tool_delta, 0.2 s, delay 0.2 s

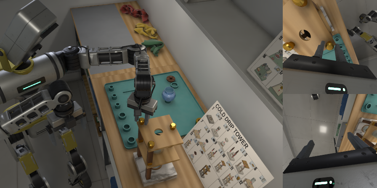R -231 844 658, 0 100 0, 77 0 63, 110. L 35 915 795, 1 100 0, -91 1 42, 34. Base. Camera 1205, 3 69 72, 100 -4 0

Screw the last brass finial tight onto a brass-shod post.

R500500500 L500500501500500500466 B500500500
